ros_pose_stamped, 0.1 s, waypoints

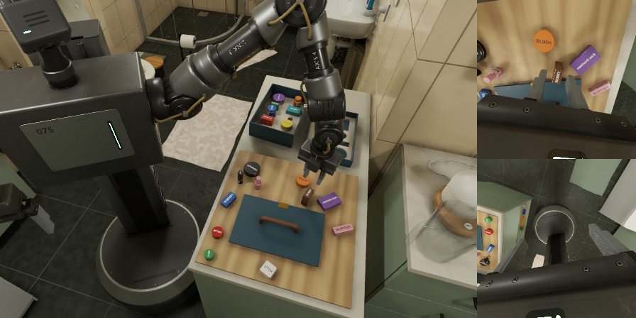R 371 -110 330, 0 0 -100, 0 -100 0, 110. L 269 604 115, -1 0 -100, 79 61 0, 35. Camera 741 224 868, -62 18 -77, 28 96 0
right_pose: {position: {x: 0.3711, y: -0.1096, z: 0.3303}, orientation: {x: -1.000, y: 0.000, z: 0.000, w: 0.000}}
right_gripper: {position: 0.1100}
left_pose: {position: {x: 0.2691, y: 0.6040, z: 0.1153}, orientation: {x: -0.440, y: -0.898, z: 0.001, w: 0.003}}
left_gripper: {position: 0.0348}

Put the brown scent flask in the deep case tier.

right_pose: {position: {x: 0.3709, y: -0.1103, z: 0.3304}, orientation: {x: -1.000, y: 0.003, z: 0.000, w: 0.000}}
left_pose: {position: {x: 0.2877, y: 0.5922, z: 0.1085}, orientation: {x: -0.429, y: -0.903, z: 0.000, w: 0.001}}
